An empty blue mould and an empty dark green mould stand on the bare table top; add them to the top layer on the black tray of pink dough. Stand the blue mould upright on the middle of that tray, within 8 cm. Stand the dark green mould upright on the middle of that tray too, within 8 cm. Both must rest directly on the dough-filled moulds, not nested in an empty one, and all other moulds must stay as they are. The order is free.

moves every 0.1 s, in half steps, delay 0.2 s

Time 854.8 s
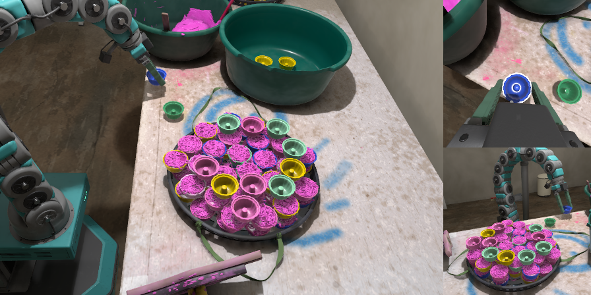C546 R471668482542588522546500411057e395604427

R498482499
R500494497
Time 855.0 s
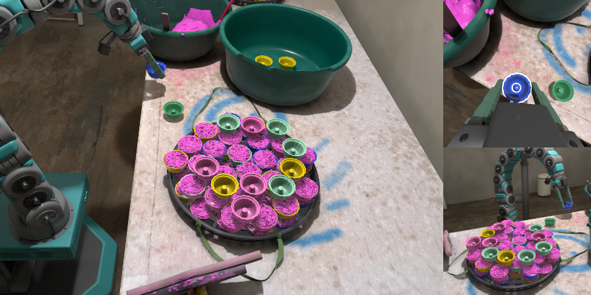C546 R471663483542588523546500411057e395603427

hold
hold
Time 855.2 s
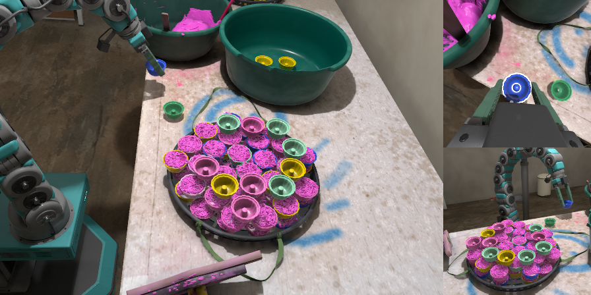C546 R471662482542588523546500411057e395603427

R514492486500504500500
R530482470500508500500
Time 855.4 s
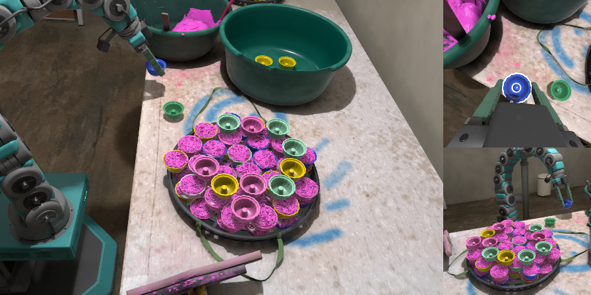C546 R471662482542588523546500411057e395603427

R548472451500514500500
R562464434498518499500
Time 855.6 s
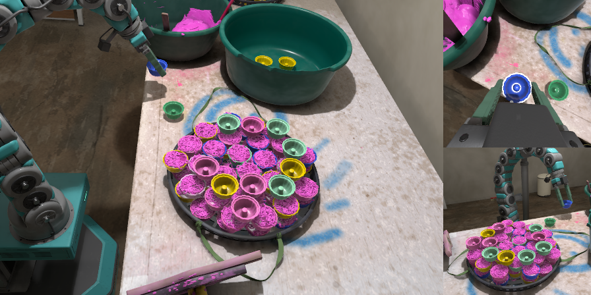C546 R474661479543588521544500410057e397602426

R571466424498520499500
R573472421500520500500
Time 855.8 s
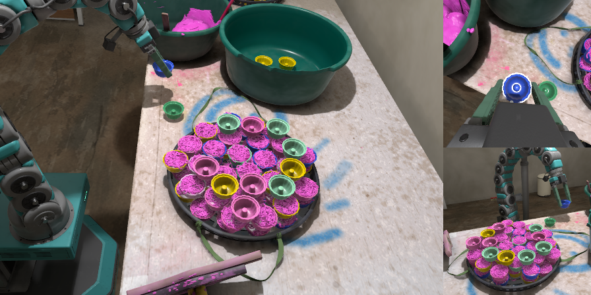C546 R479657475544588519539500408057e398601425

R578476422501520498500
R577484419498520499500
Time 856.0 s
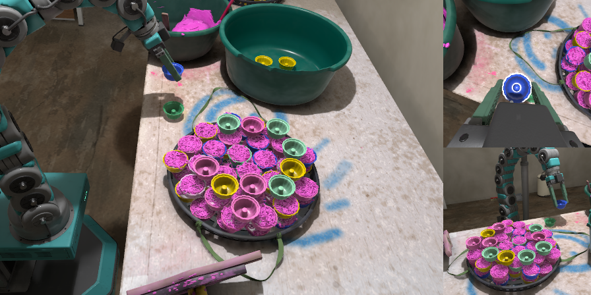C546 R489653464545588515531501405057e406600422

R576488417498522499500
R574490416498522499500
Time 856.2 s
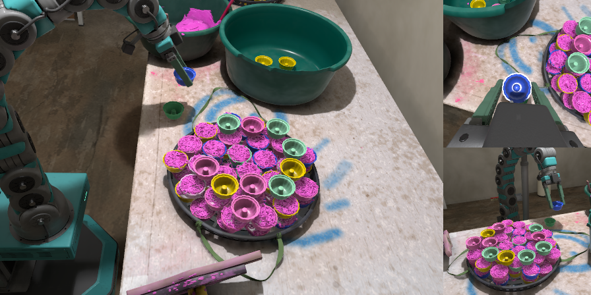C546 R497651455546588512524501403057e411600420

R574494416498520499500
R576496417500520497500
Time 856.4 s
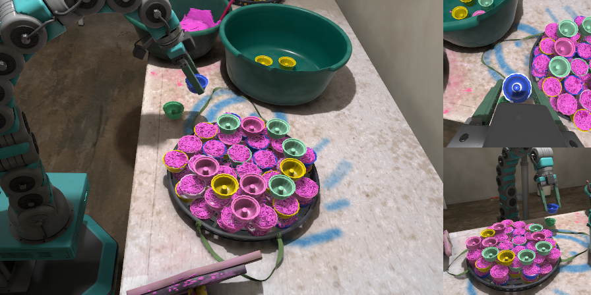C546 R503650448546588509517501402057e414600419

R579502417500520497500
R577504416498520499500
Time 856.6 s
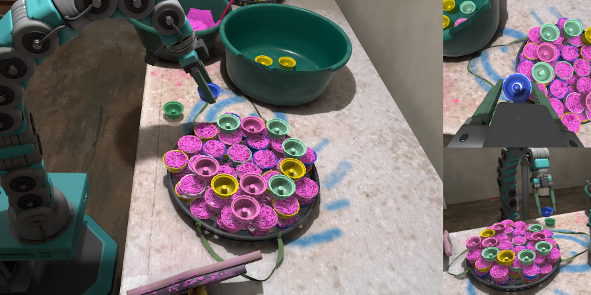C546 R514649437547588505508501400057e424601417

R574498416498522499500
R573500418497522497500
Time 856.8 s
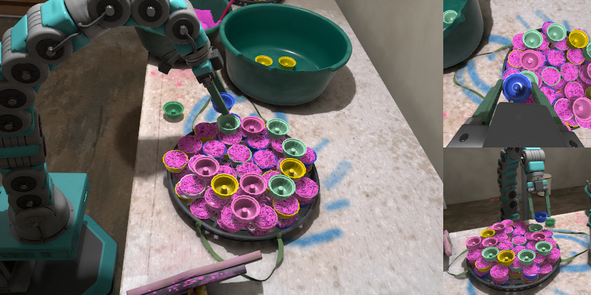C546 R522650428547588501501501400057e432602415

R573500418498520496500
R572510419500518497500
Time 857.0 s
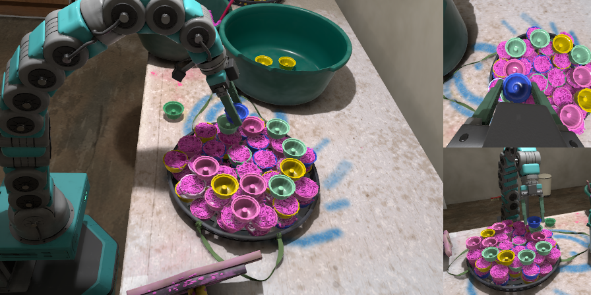C546 R531650419547588497493500400057e440604413

R564516429500512497500
R551528444
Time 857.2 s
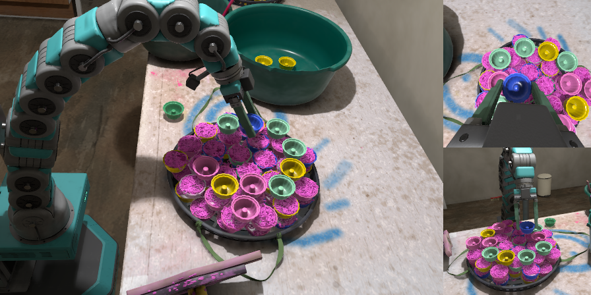C546 R537650412547588494487500401057e444605413

R530532467
R510536488
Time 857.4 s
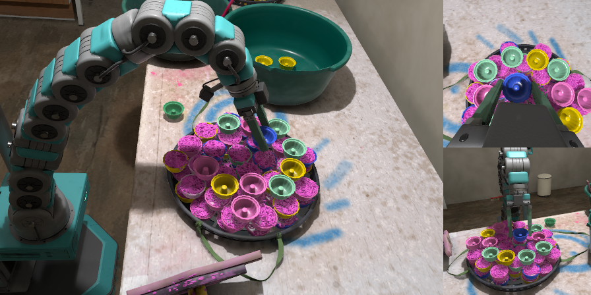C546 R544653405547588493484500401057e452608410

R501528498
R497524500
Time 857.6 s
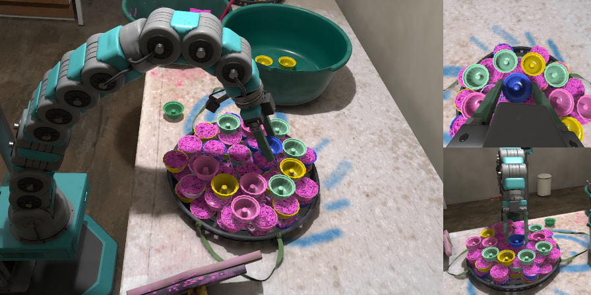C546 R546657402547588492484500401057e454610408

R497516500
R497508500
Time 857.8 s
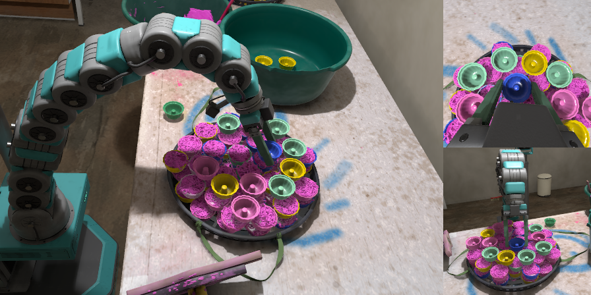C546 R546661402547588492484500401057e453611407

hold
hold
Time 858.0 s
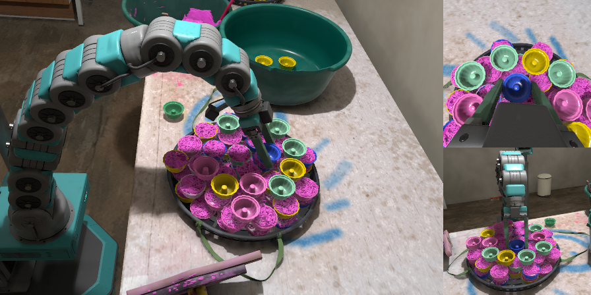C546 R546661402548588492484500401057e453611407

hold
R498502499502500501514
R498502499502500501513
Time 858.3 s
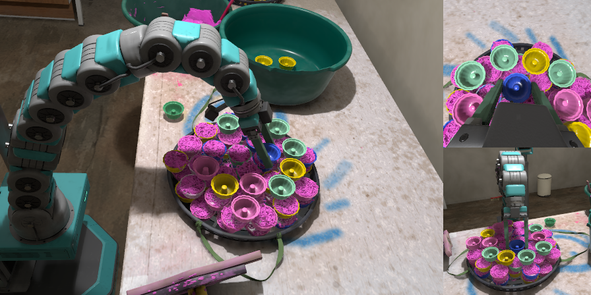C546 R546662402548587492484500401057e453611407

hold
hold
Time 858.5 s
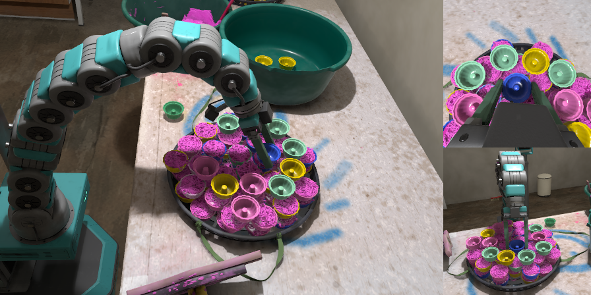C546 R546662402548588492484500401057e453611407

hold
hold
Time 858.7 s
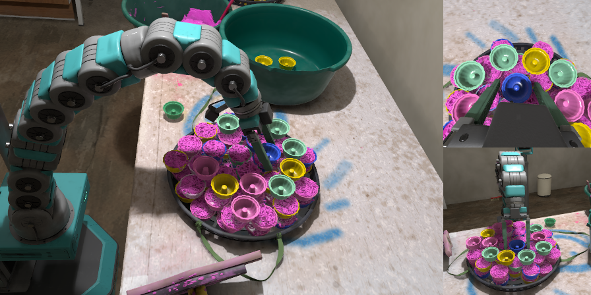C546 R546662402547588493484500401070e453611407

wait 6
R496496499
hold
hold
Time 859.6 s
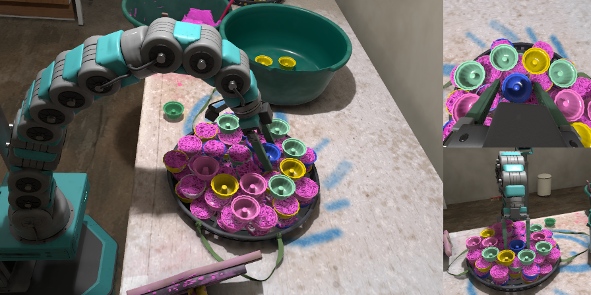C546 R546662402547588493484500401070e453611407

hold
R494480501
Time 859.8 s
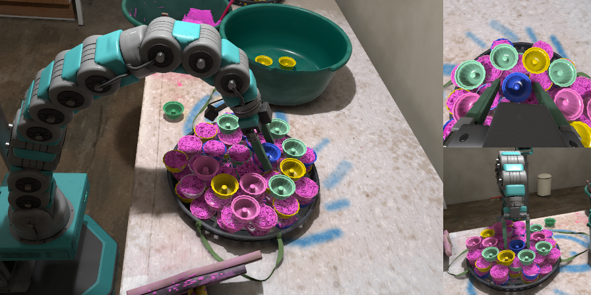C546 R546662402547588493484500401070e453611407

R487462503
R477448509498500499500
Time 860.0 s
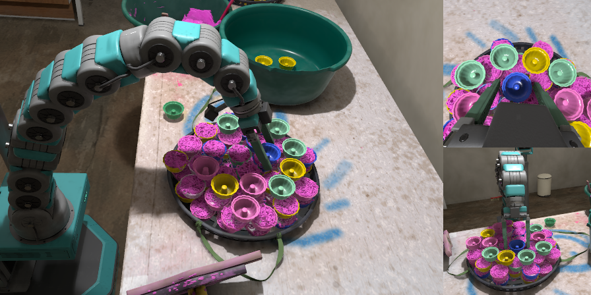C546 R546661402547588493484500401070e453610407

R461448519498498499510
R441464540500492500500
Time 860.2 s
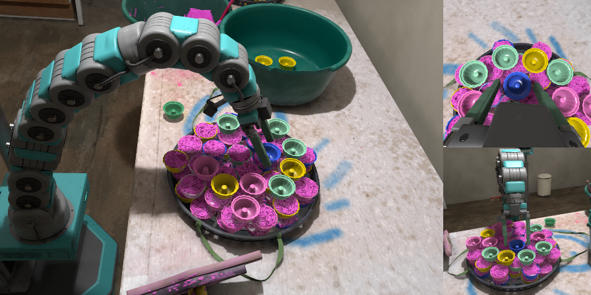C546 R545658403547588493484500401070e452610407

R427480554500488500500
R422492563500488503500
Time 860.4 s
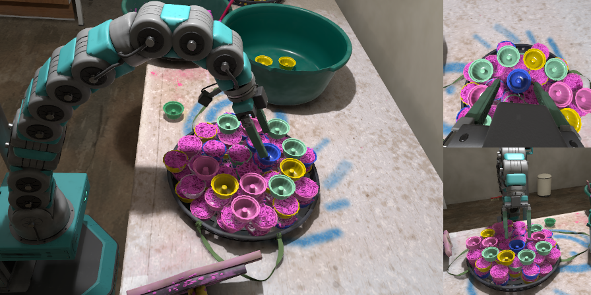C546 R539651406548587493485500401070e445606410

R420498566500486503500
R420500566502486501500e427484504
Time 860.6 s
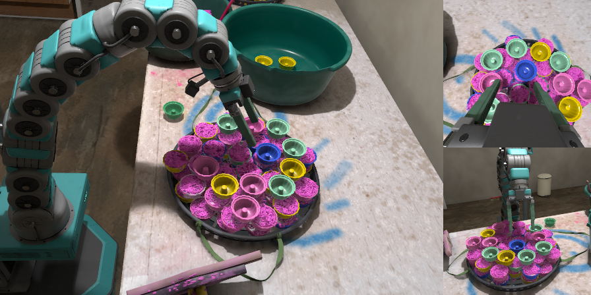C546 R533650411549587494489500401071e440604410

R414498566502486501500
R415502565500486503500
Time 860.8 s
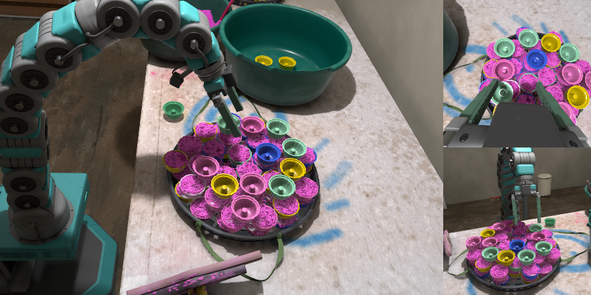C546 R524650418549587496494499400080e432602412

R418510565500486503500
R420518566503486503500
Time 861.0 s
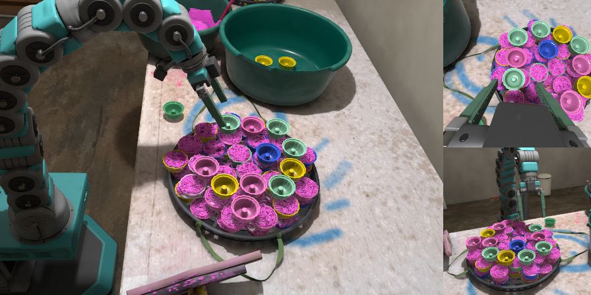C546 R512650428549587500500499400080e418600414

R419526563502486504500
R425534560500486503500
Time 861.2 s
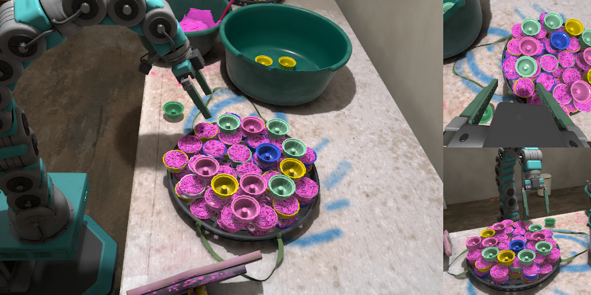C546 R504652435549587502505499400080e410600415

R431540555502486501500
R438546547502488504500
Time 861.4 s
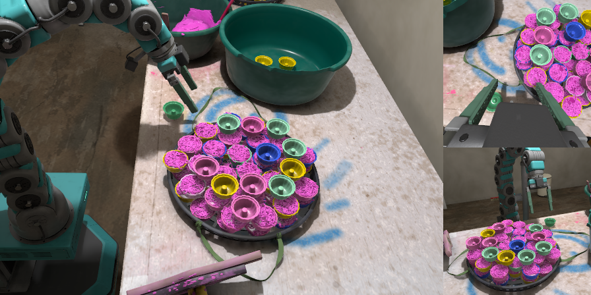C546 R495655442549587504510499401080e403601416

R447542539502490501500
R464534528
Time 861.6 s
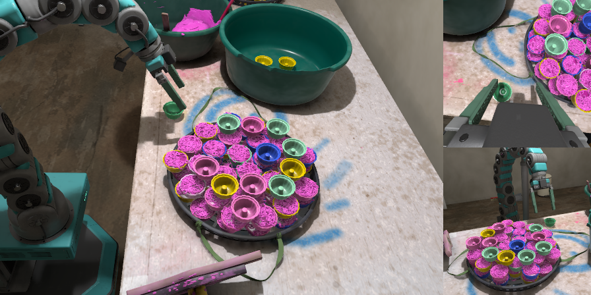C546 R489659446549587506514499401080e400601417

R479520516500498503500
R491510508
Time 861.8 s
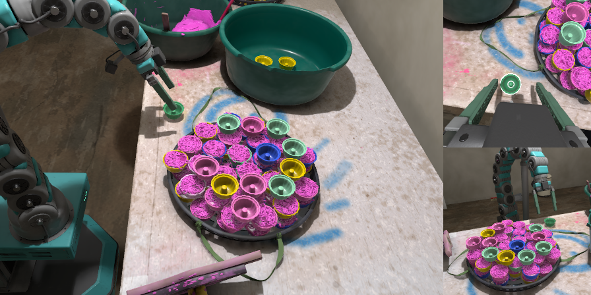C546 R483664451548587508518499402080e395603418

hold
hold
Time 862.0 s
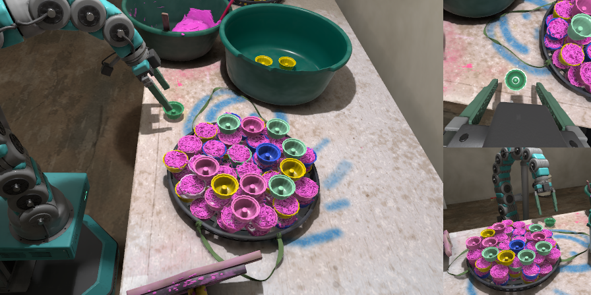C546 R481666453548587508518499402080e393604419

hold
hold
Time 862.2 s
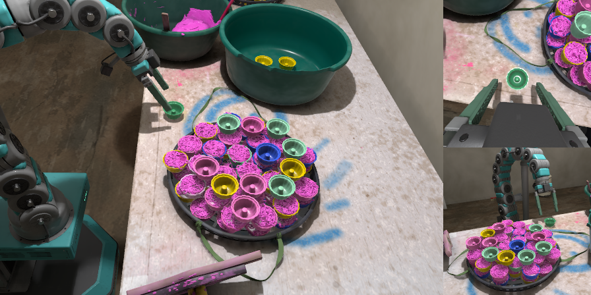C546 R480667454547588508518500402080e394604419

R501500498
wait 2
R508514499
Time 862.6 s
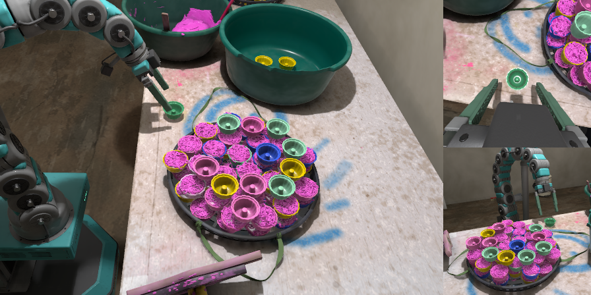C546 R481667454547588509519500402080e394604419

R517528501
R522536502
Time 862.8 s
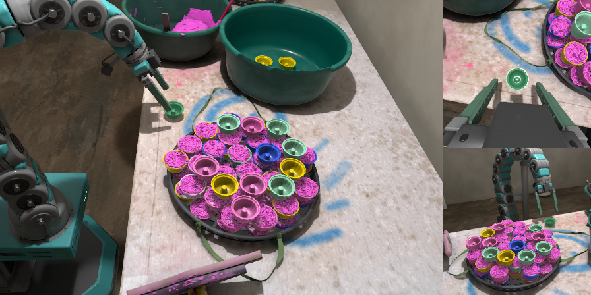C546 R481668454547588509518500402080e394604419

R522536502
R516530500
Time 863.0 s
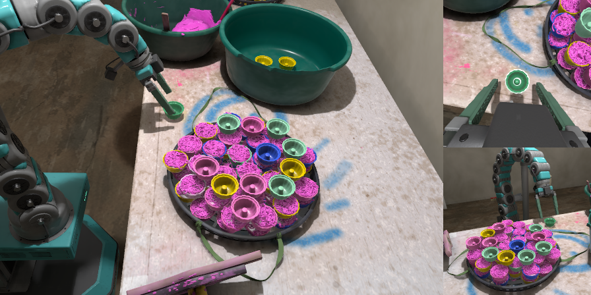C546 R483671454547588509518500402080e396604420

R510522500501500498494
R504514501
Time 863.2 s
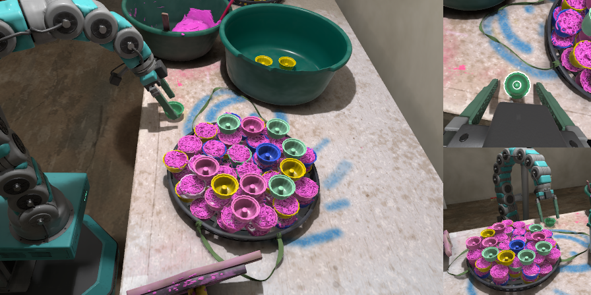C546 R485675454547588508518500402080e398605421

R502508501
hold
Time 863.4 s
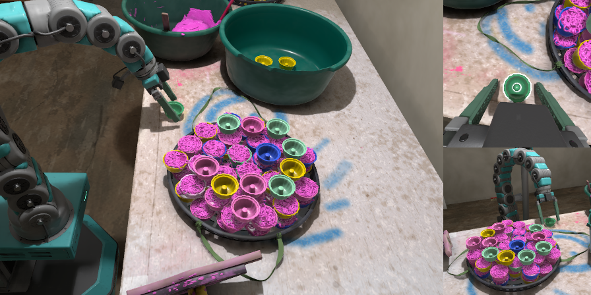C546 R486677454548587509518500402080e399606421

hold
R500498497500500500494
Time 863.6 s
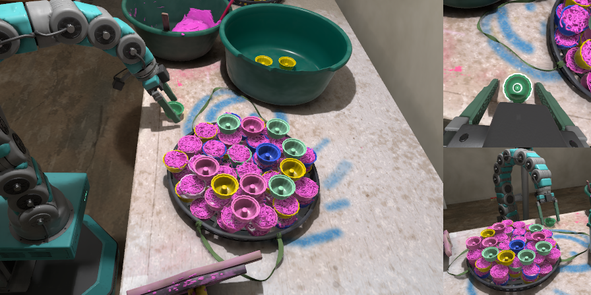C546 R486678455548587509518500402075e399606421

hold
R500500497500500500494
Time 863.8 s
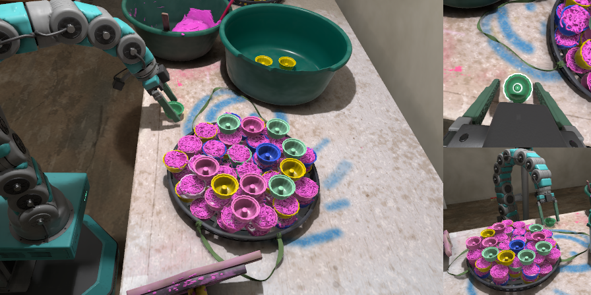C546 R486678455548587509518500402068e399606421

hold
R500500500500500500494
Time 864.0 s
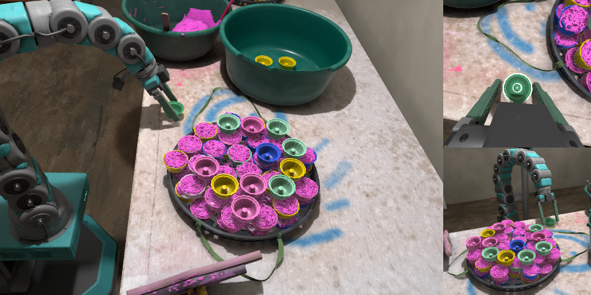C546 R486678455548587509518500402062e399606421

hold
R501498498502500501494
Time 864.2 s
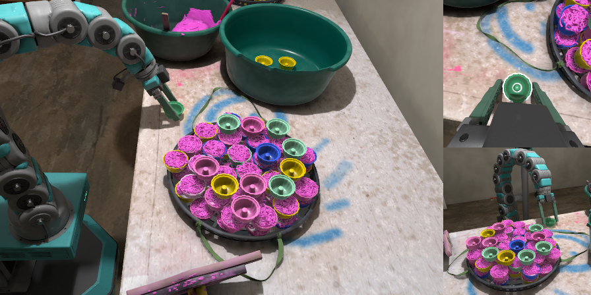C546 R486678454548587509518500402058e399606421

hold
R500498497500500500494
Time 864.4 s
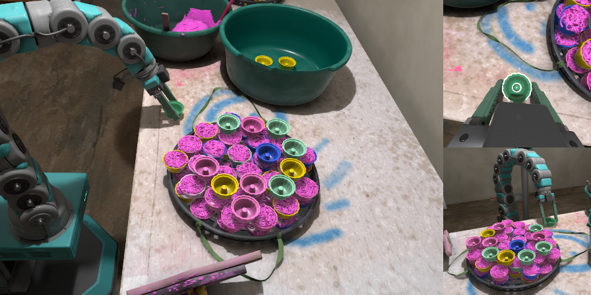C546 R486678455548588509518500402057e399606422

R498484499
R500466500
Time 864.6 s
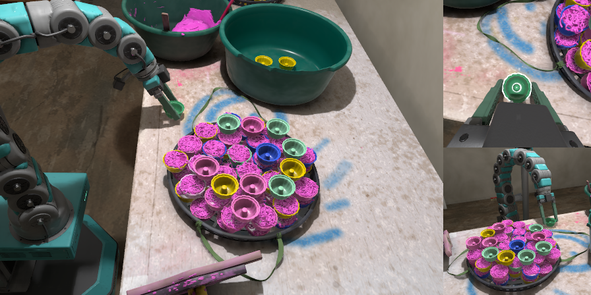C546 R486678455547588509518500402057e399606421

R500446497
R501434498
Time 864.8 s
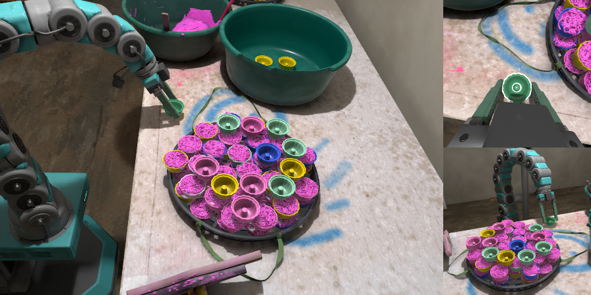C546 R486675455547588509518500402057e399606421

R500446497
R501464498
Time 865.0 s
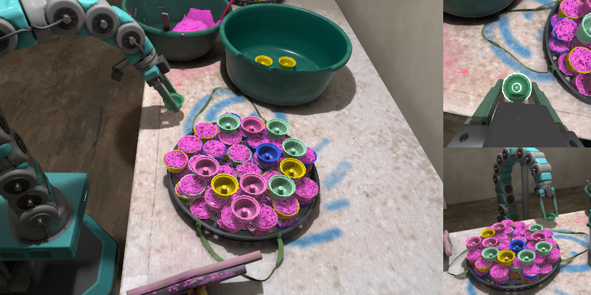C546 R486667454547588509518500402057e399603420

R501480498
hold
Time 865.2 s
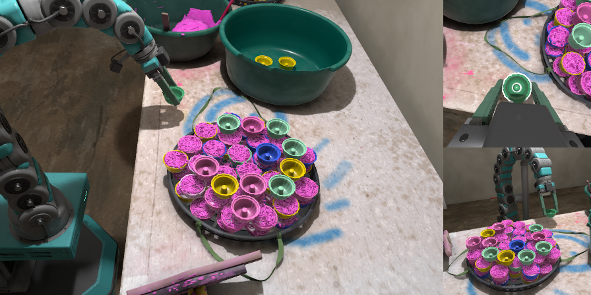C546 R486663454547588509518500402057e399602420

hold
hold
